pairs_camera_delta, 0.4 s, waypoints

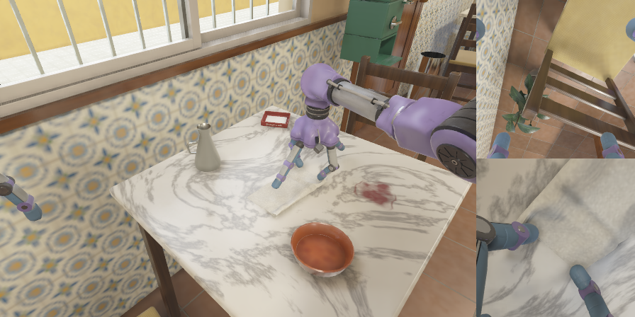R 217 30 904, 4 82 57, -60 -44 66, 61, tips 0 -40 178, 141 0 162, 0 40 179, -145 0 159. L -431 103 443, -5 81 58, 94 -17 31, 195, tips 0 110 179, 110 0 179, 0 -110 179, -110 0 179. Camera 1326, -3 -81 -58

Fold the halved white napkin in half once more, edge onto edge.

R: position x=+0 y=-12 z=-6 rotation rx=+0.6 ry=+3.3 rz=+2.7 grip=-8 thumb thumb_x=+0 thumb_y=+2 thumb_z=+1 index index_x=+5 index_y=+0 index_z=-4 middle middle_x=+0 middle_y=-2 middle_z=-1 ring ring_x=-1 ring_y=+0 ring_z=-1 | L: position x=+0 y=+0 z=+0
